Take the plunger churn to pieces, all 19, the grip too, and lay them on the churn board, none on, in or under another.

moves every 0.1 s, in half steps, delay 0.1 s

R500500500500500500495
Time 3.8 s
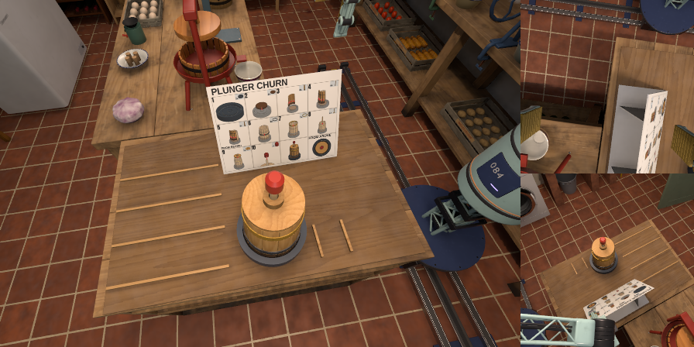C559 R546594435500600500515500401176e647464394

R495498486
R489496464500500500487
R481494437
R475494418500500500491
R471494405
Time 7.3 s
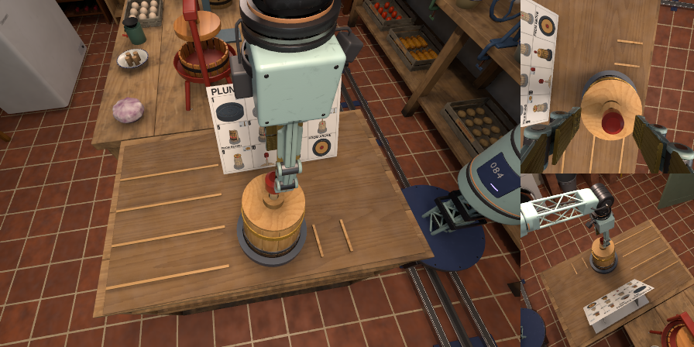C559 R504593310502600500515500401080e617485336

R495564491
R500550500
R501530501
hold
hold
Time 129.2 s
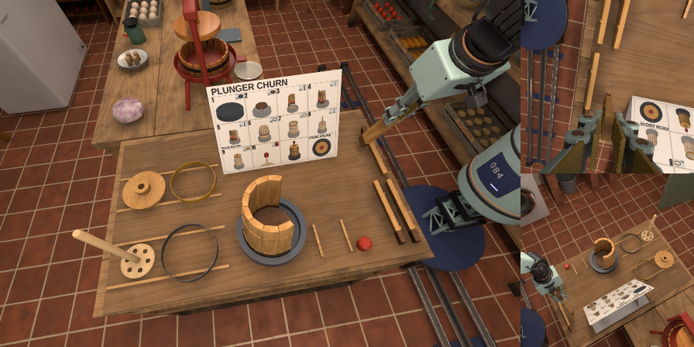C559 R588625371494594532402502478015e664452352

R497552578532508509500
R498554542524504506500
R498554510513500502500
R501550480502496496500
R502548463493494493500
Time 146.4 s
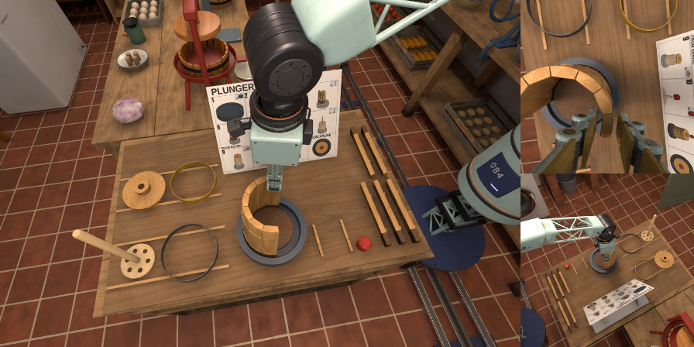C559 R505630325501600505510495599030e608493339

hold
R500498500
R500500500500500500470
hold
hold
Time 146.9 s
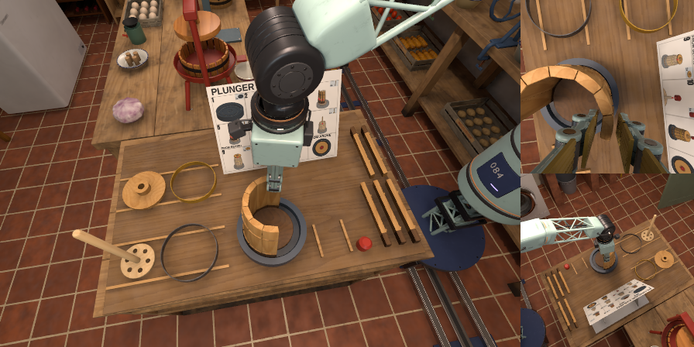C559 R505631325500600505510495599030e608493339

hold
hold
hold
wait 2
R500490500
R500480500
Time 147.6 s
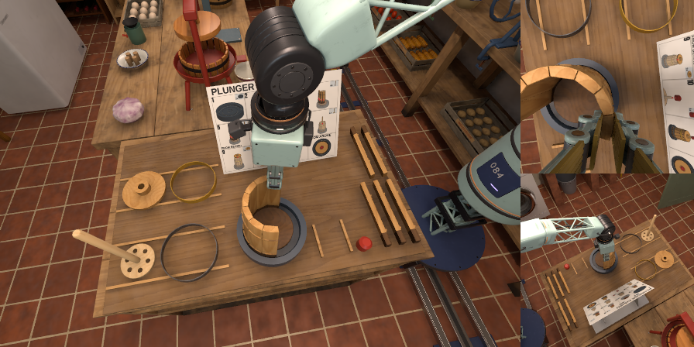C559 R505631325500600505510495599015e608493339

R500466500
R499458501
R500448503
R502442511500504500500
R516454539500518500500
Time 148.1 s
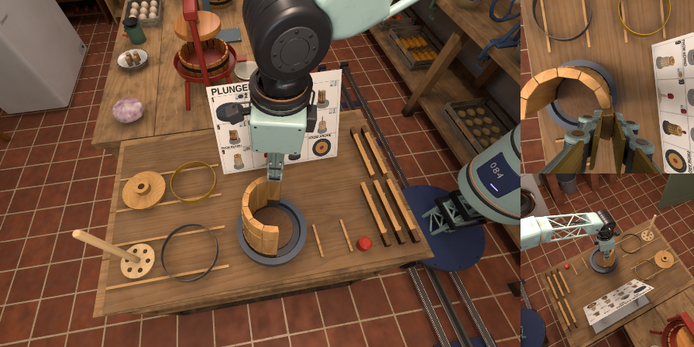C559 R505620325500600505510495599015e611490340

R532474565500530500500
R553494565500534503500
R571498546503536503500
R583498533505536503500
R588500526508536503500
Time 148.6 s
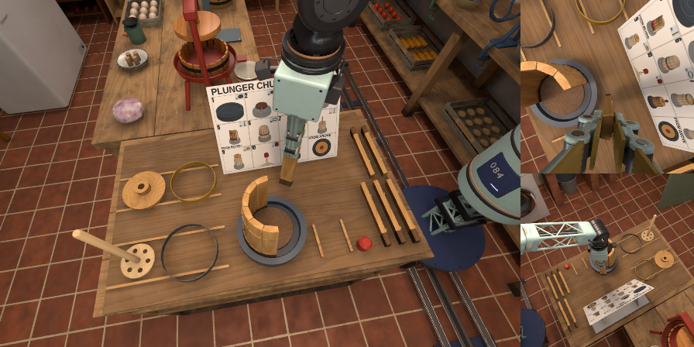C559 R518616339498600505538496592015e622479347

R591502523507536502500
R591502523507536502500
R589504525506536500500
R589502525506536500500
R588502523506536500500
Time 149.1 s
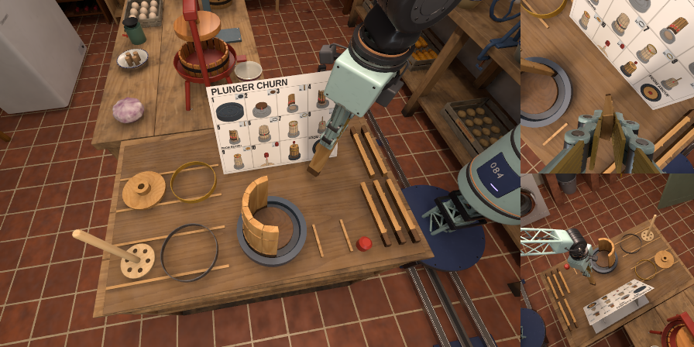C559 R539617345495599510564495576015e640465349

R589500522506536500500
R588502523506536500500
R588502526508536500500
R582508531510536502500
R573514542512534505500
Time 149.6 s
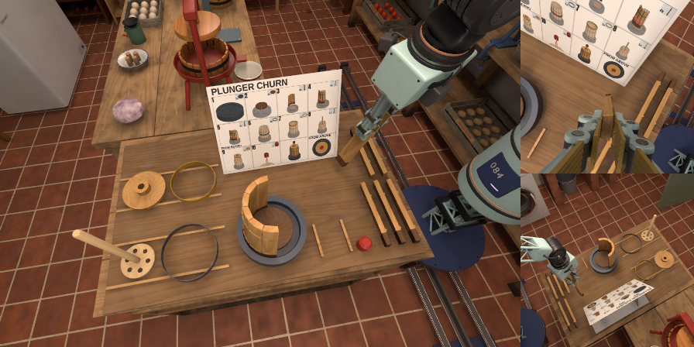C559 R565617352495598518588496547015e655456350

R555524561518530505500
R534532577525526507500
R514542587529522509500
R502546592532518509500
R499548589533514510500
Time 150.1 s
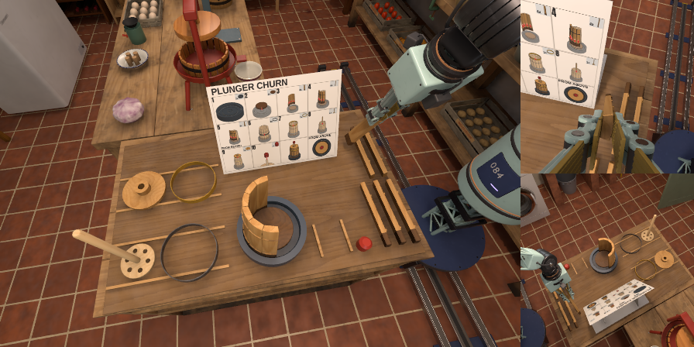C559 R576626372493593536597498523015e657455351

R497552578531512510500
R499552544522506507500
R498554510
R501550480502498496500
R502550463493494493500
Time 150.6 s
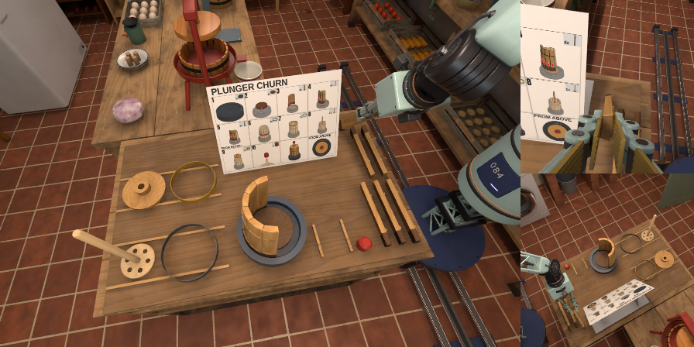C559 R577640384492585552599499516015e642464349

R503550449485492489500
R506556444478494485500
R506564446474496480500
R504568451470498479500
R501566456469504477500
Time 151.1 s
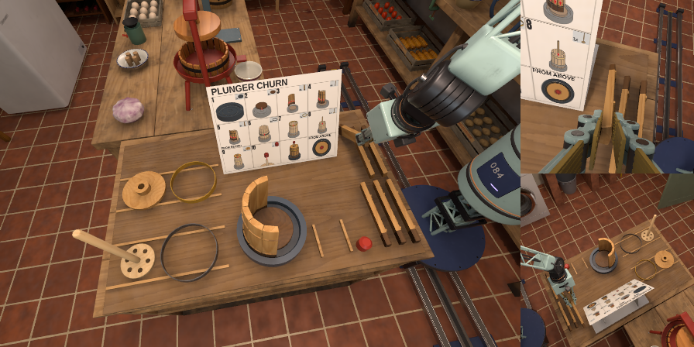C559 R578652371500590543597490521015e632471344

R499566463469506477500
R499564469469508480500
R500560476471510483500
R499552484474510489500
R498546489476510492500
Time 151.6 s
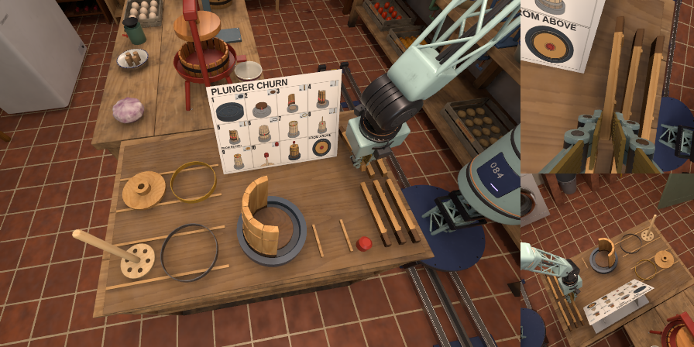C559 R578670361521596520595475519016e617483349

R500538492480510496500
R497532494485508498500
R499526499489506499500
R499520499492504500500
hold
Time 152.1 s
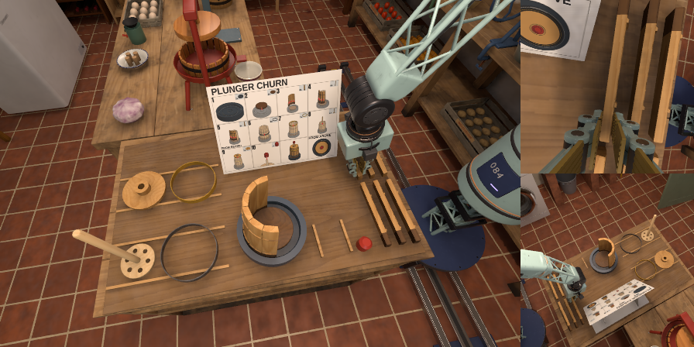C559 R578679359526596507595473514015e609491356

R499504499496500501500
hold
hold
R499504499499500501514
R500504500499500501509
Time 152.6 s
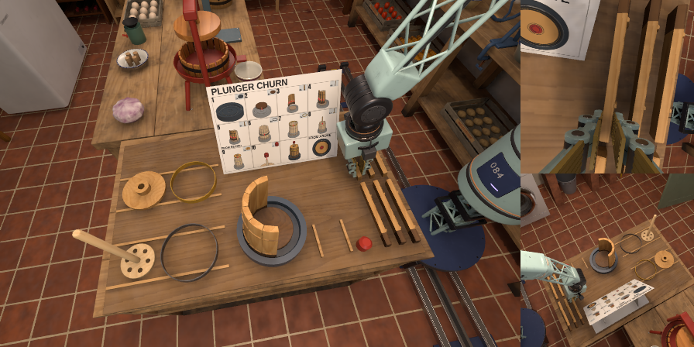C559 R578679359526596505595473514015e609491357

hold
hold
hold
hold
hold
R496484498
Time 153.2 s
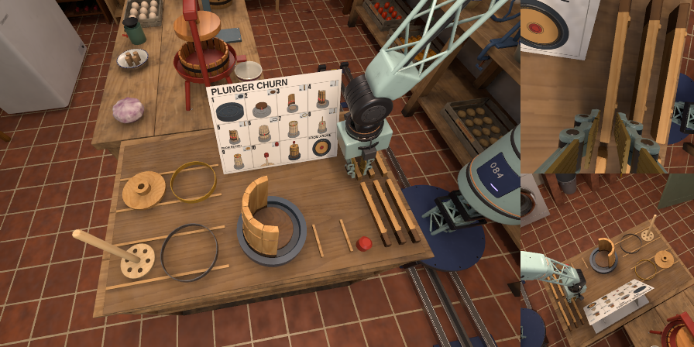C559 R578679359526597504595474515024e608491357

R490468498
R486450496
R483440496
R479434492500506500500
R471430486500514500504
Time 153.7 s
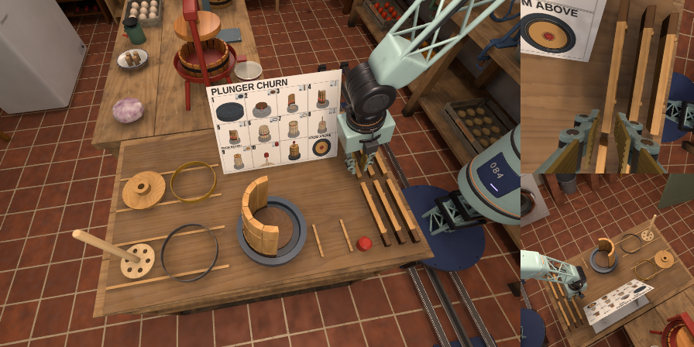C559 R576670359525597504596474515024e614486357

R466436474503524500500
R462440467504532502500
R462446464503536503500
R459446467503536503500
R461446465501536501500
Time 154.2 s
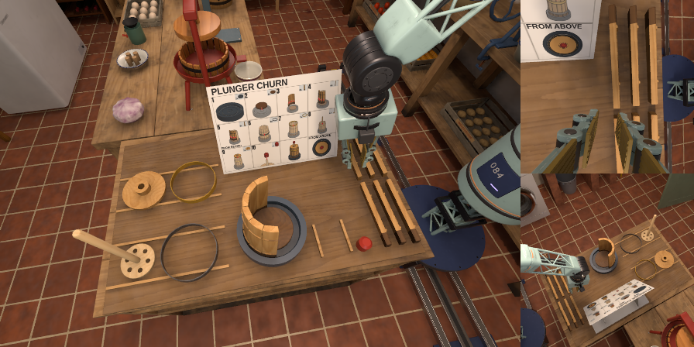C559 R567652352523597501597477492028e622478355

R461448465501536501500
R462450467501536504503
R462448467501536504500
R464448465503536503500
R461450465503536503497
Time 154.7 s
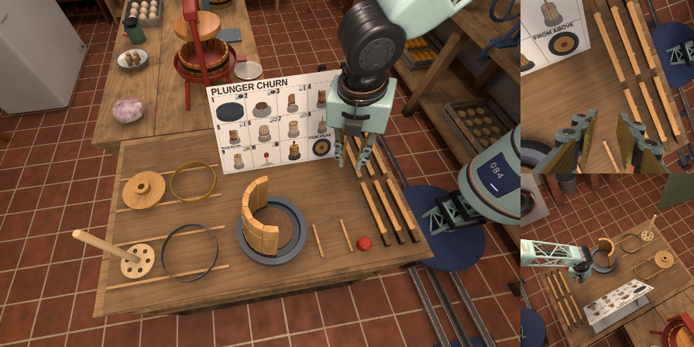C559 R557638343520598497589480459031e626475352

R462450464501536504500
R464450465501536504500
R462450464501536504500
R458452462501536504500
R458458462503536503500
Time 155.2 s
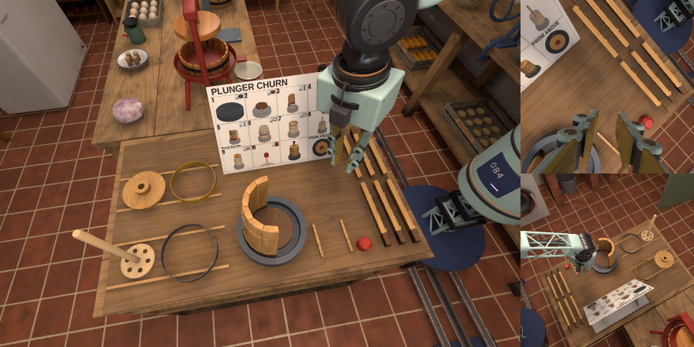C559 R546624333515599494571485431028e630472349

R455464459503534503500
R449474455501534504505
R445480453501536504500
R439488447503536506500
R434498441503534506497
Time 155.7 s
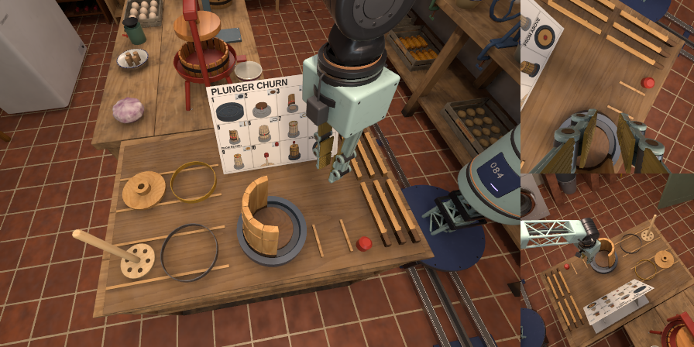C559 R534614322510599493545489411033e628474345

R431504438503534506500
R427510437503536506500
R428514435501536507500
R428514435501534507500
R430516437501534507500
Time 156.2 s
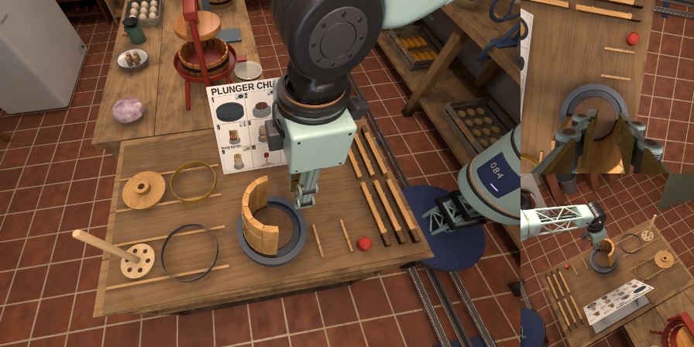C559 R515615306505600494513494401030e617485335

R435522440501532507500
R456536456501522507500
R478546479500510506500
R493550493
R497546497
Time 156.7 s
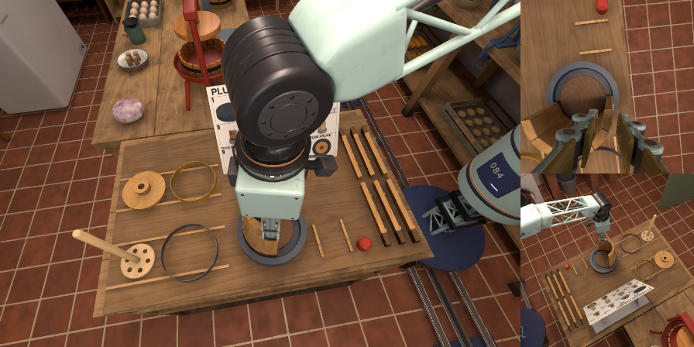C559 R502622293502600496490496401030e607498326

R501538499
R500528500
R500514500
hold
hold
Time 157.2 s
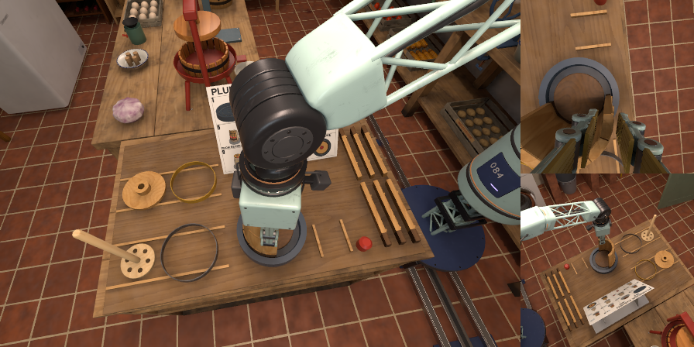C559 R501631293500600495490495401030e606500326

hold
R500502500500500500470
hold
hold
hold
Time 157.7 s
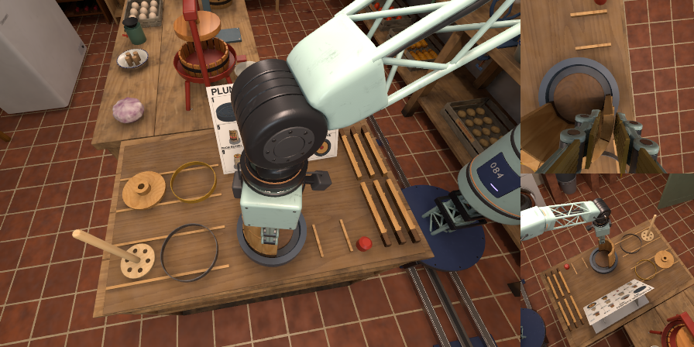C559 R502631293500600495490495401016e606500326

hold
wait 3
R500490500
R500478500
R500466500
R501460501
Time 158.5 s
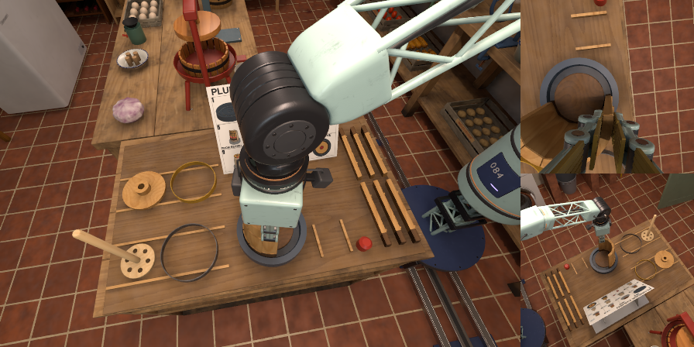C559 R502628293500600495490495401015e607499326

R501448501
R507440507500496500500
R522454537500484500500
R540476566500472500500
R551488572501466499500
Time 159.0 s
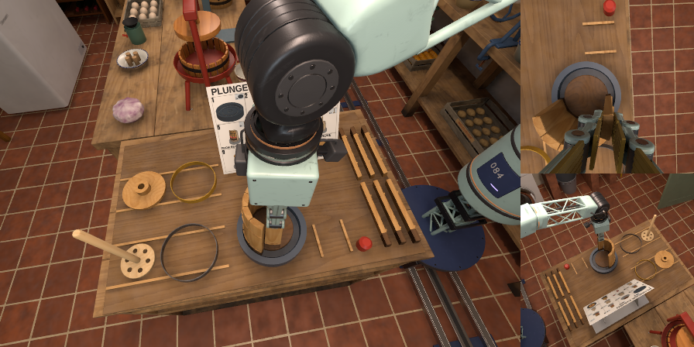C559 R505616298500600496499496400015e612493329

R555492561503464497500
R554498545507464496500
R555502537509464495500
R556502530509464495500
R558504529509464495500
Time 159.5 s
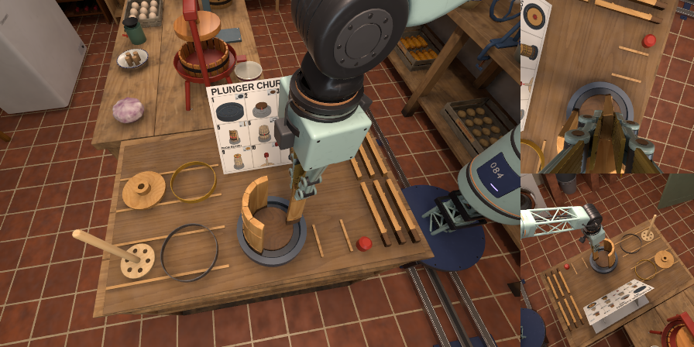C559 R519615312501600498532498405015e622480336

R557502527509464495500
R555502526509464495500
R554502527509464495500
R555502529507464496500
R554502530507464496500
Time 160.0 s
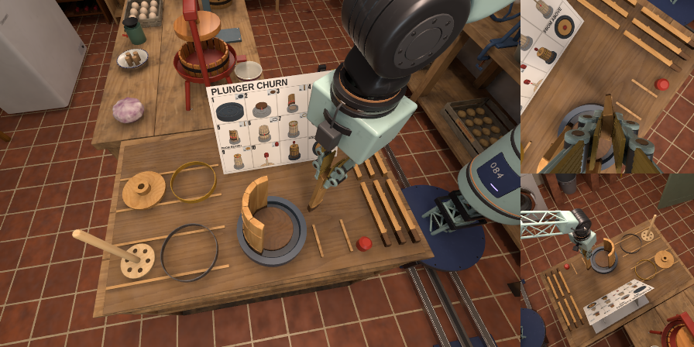C559 R533616319502600505559503419015e631473338

R556500530507466496500
R554500530507466496500
R555500529509464495500
R554502527509464495500
R555502529509466495500
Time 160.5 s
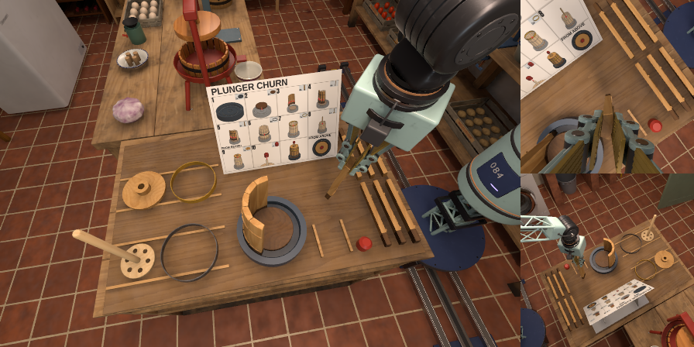C559 R548617327501599511583506444015e642465340

R552502528507466496500
R552506528510466496500
R547512528514466495500
R538518528519468494500
R531524529522472491500
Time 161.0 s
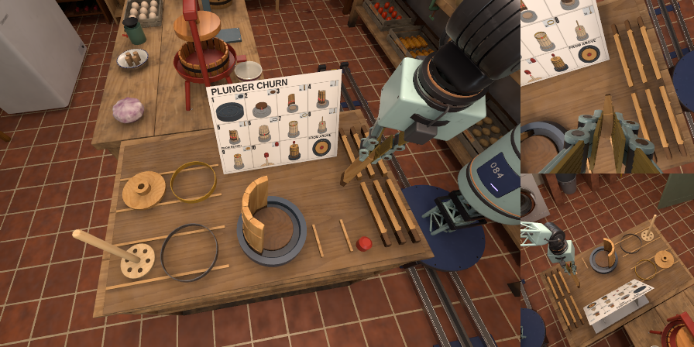C559 R563619335497598521597507478015e651459340

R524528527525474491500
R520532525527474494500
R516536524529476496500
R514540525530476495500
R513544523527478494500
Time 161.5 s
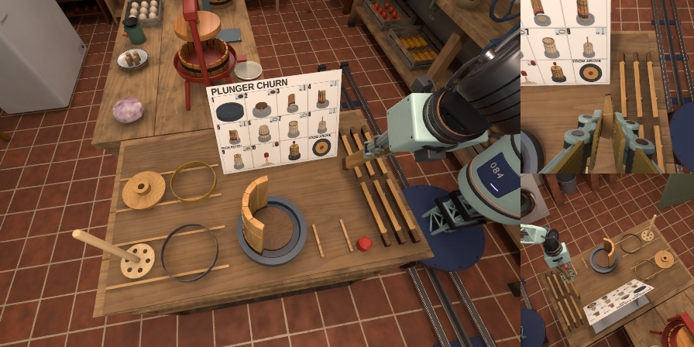C559 R569627342495591541600504504015e648462334

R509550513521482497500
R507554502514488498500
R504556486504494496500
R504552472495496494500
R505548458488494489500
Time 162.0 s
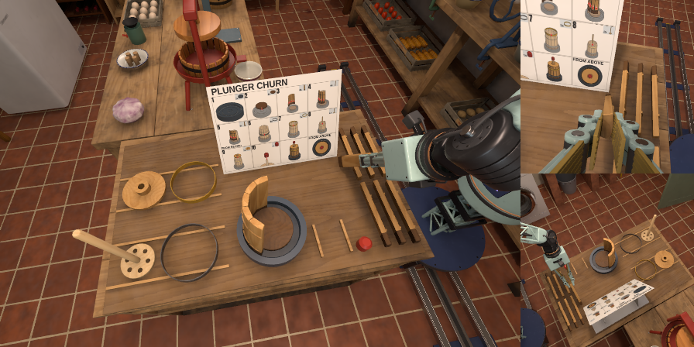C559 R571641343493585552599498517015e639470324

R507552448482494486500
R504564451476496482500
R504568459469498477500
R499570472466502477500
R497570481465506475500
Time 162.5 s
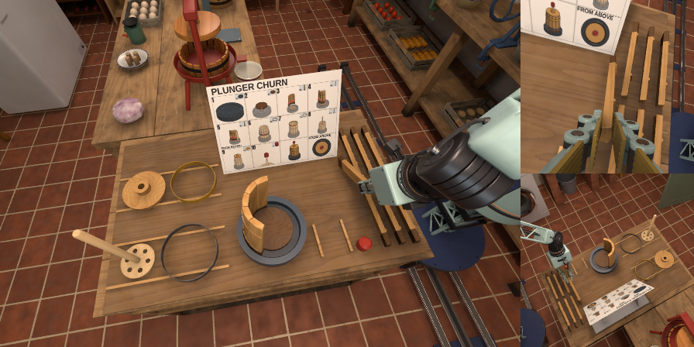C559 R572654331502591541597488522016e630478321

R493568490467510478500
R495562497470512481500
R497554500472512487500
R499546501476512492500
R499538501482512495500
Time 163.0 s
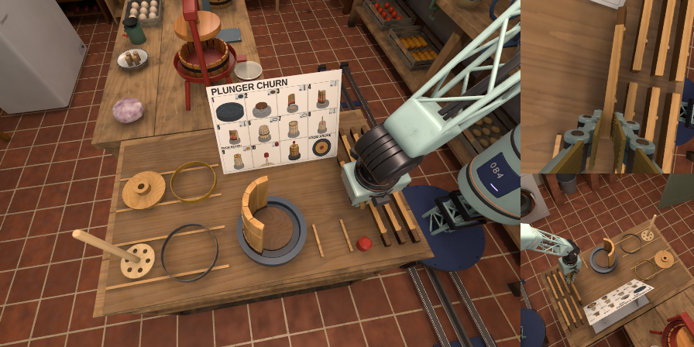C559 R572671328522596517595475519016e614489330

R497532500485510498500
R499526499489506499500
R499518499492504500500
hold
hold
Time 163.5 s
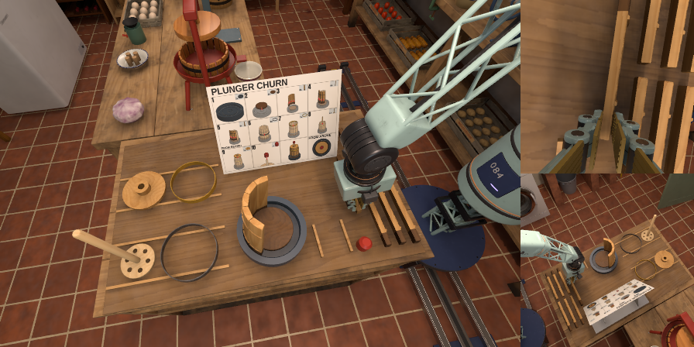C559 R572679328526596505595473514015e608495336

R500504500499500501514
R500504500499500501509
hold
hold
hold
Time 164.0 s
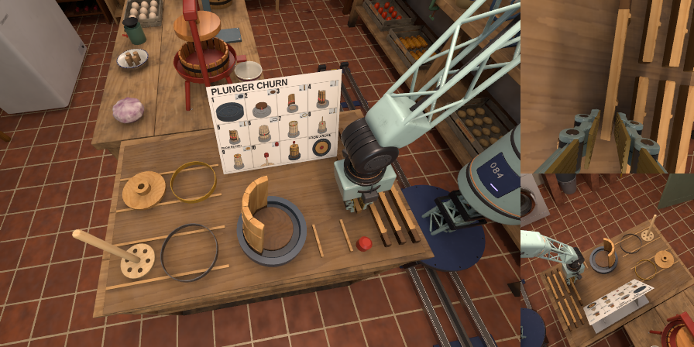C559 R572679328525597505596474515024e608495336

hold
hold
R494486500
R490470498
R487452498
R483440496
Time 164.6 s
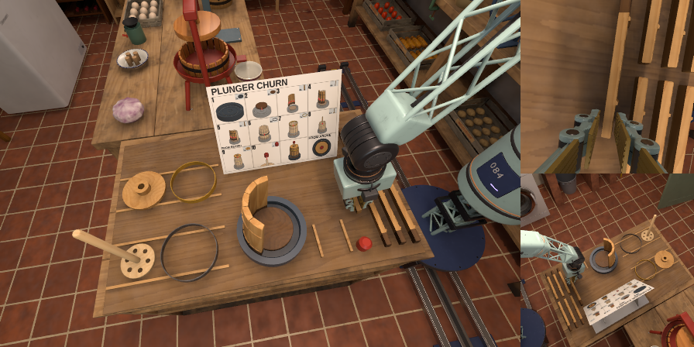C559 R571677328525597504596474515024e609493337

R479432497500506500500
R473428497501512501504
R469428498503520503500
R462426497504528504500
R463426498504534504500
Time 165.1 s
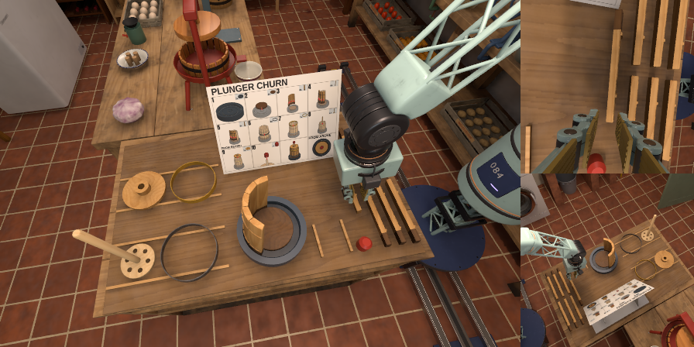C559 R564658327523597503597477506028e618484339

R462426497504536507500
R462428497504534507500
R460428498504534507500
R460430498504534507500
R462428497504534507500
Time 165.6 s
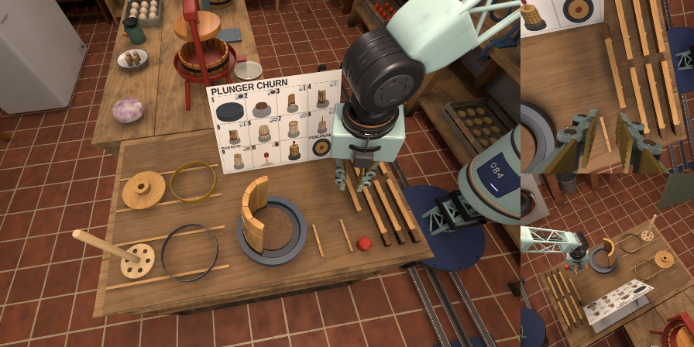C559 R554638327517598500595483475028e626476342

R462432497504534507500
R458436498504534507500
R450442499504534507500
R442452498504534507505
R429466496505534509500
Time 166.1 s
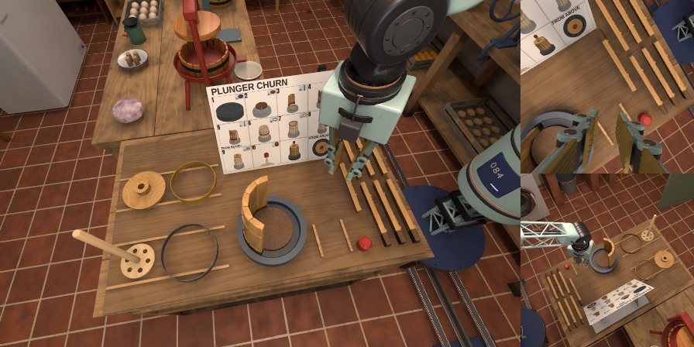C559 R543620326510599499583491445028e632471344

R420478494505534509500
R410492492504534507497
R401506492504532507500
R398514492505530509500
R398516492505530512500
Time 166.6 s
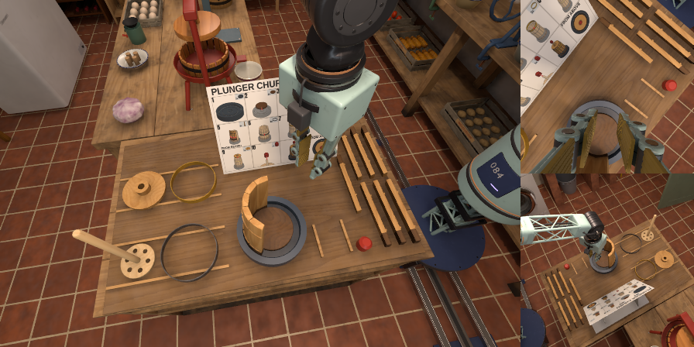C559 R521614325505600501562498422030e622479342

R403518493505528512500
R411526494504524510500
R439538495502516509500
R470548500501508507500
R490548501
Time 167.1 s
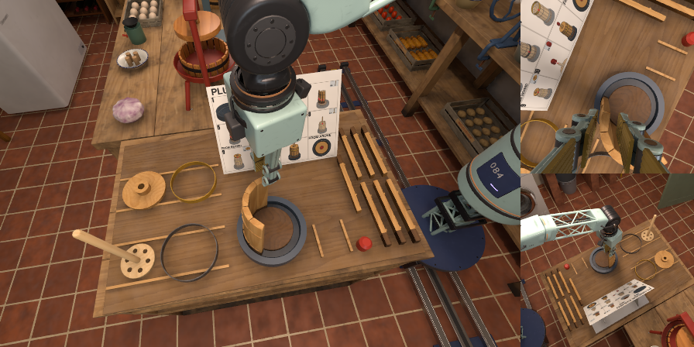C559 R498620323501600505542504409030e607495339

R496548501
R499540501
R500528503
R499514501
hold
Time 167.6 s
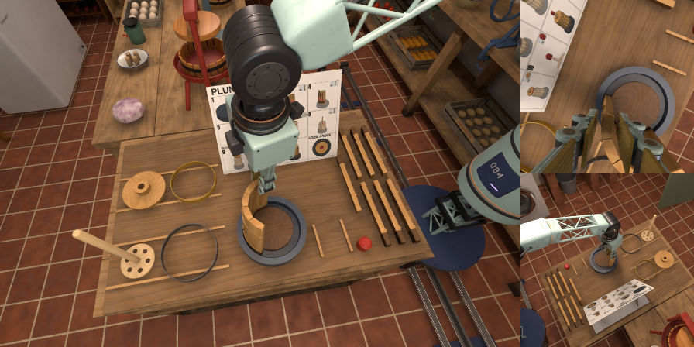C559 R496631324499600505541505409030e604499339

hold
hold
R500500500500500500470
R500500500
hold
hold
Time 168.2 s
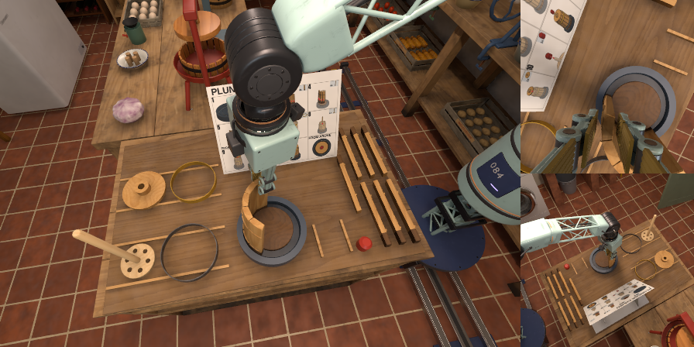C559 R497631324499600505541505409030e604498339

hold
hold
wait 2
R500492500
R500480500
R500468500
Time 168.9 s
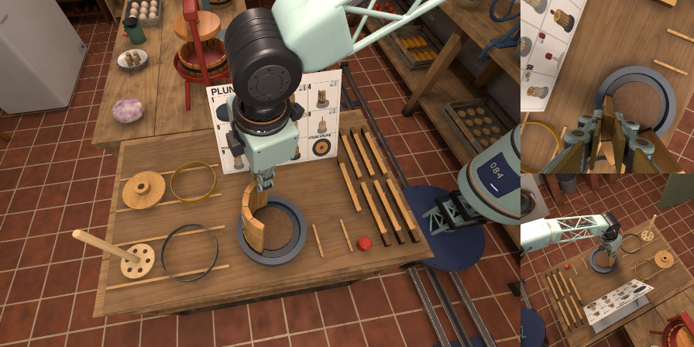C559 R496631324499600505541505409015e604498339

R500460500
R501448499
R507440493500504500500
R533454473500516500500
R558476456500528500500
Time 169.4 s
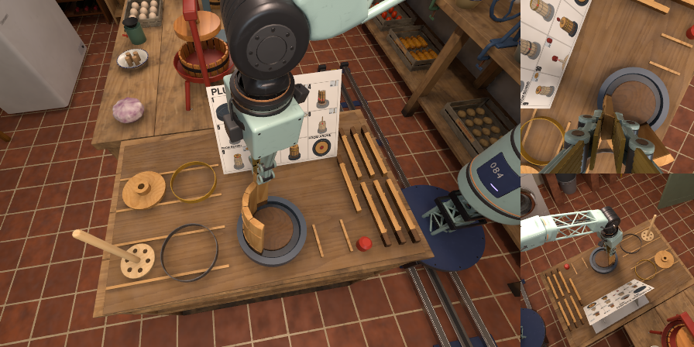C559 R497619323498600504540505408015e608494339

R566492457501534501500
R562494474501536501500
R556498493500536500500
R551500508500536500500
R544500517501536501500
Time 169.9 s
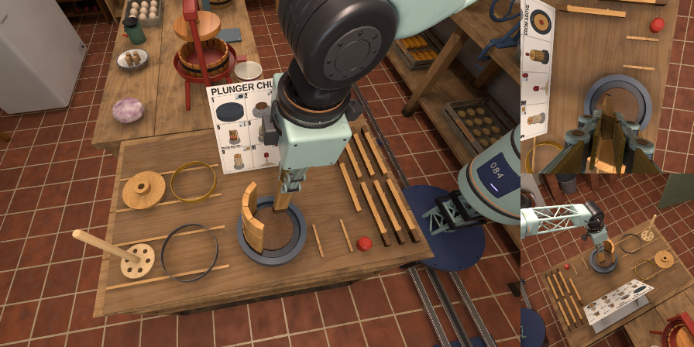C559 R513615315496600506510506401015e621482335

R544500519501536501500
R546500521504536502500
R546502521504536502500
R544500519505536503500
R546500521504536502500
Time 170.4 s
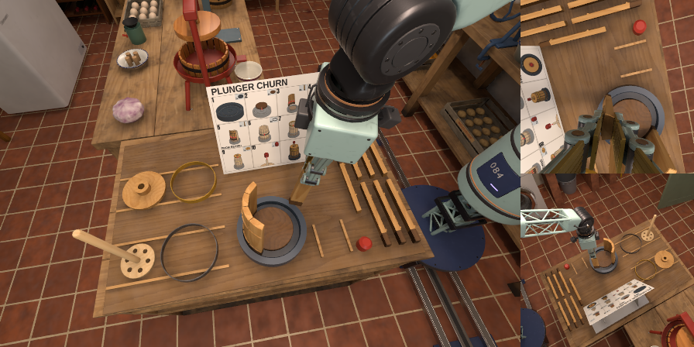C559 R525616320495599509476507403015e630474337

R544502519504536502500
R544502519503536503500
R546502521504536502500
R547500522505534503500
R544502519504534502500
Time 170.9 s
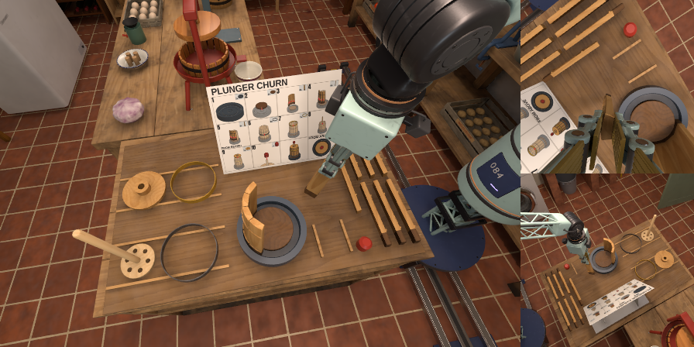C559 R537617326495599513444508417015e638468338

R544502519505536503500
R543502521505536503500
R541508522507534505500
R537512523509534508500
R533518524512534508500
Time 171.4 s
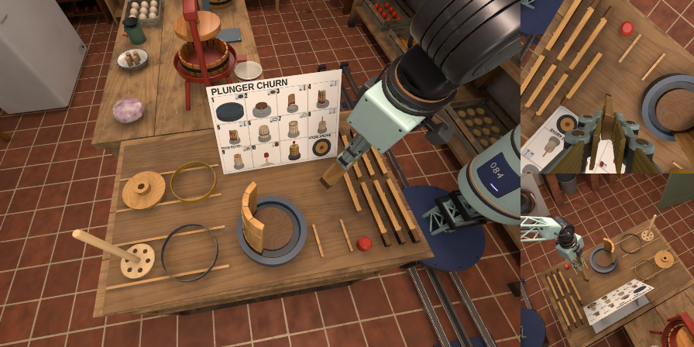C559 R549618331495598519420508440015e644463339

R530522524516530509500
R526530525519528510500
R523534525523528511500
R516538526525526513500
R514540525525524513500
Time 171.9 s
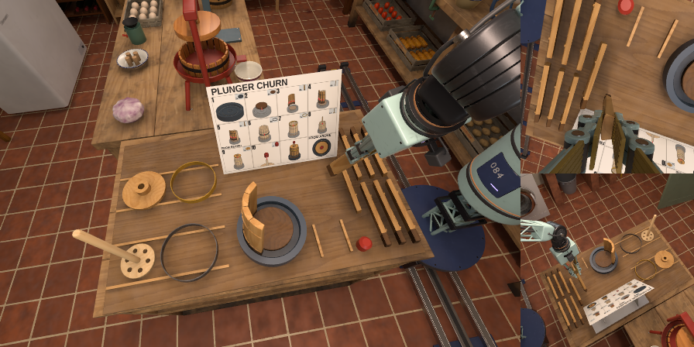C559 R557625338493594534406505467015e644464334

R516544524525522513500
R511552515519516510500
R507556502512508505500
R505552485501500499500
R505548469495496494500
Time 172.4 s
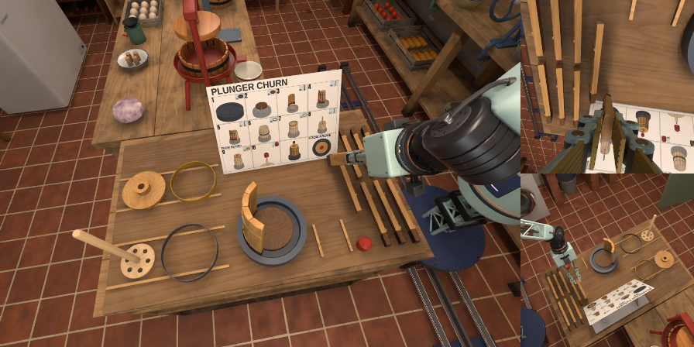C559 R560638343492585552401500484015e635473325

R507546456488494489500
R504552448482494486500
R502562455476496482500
R502570463469498477500
R499572474467502476500
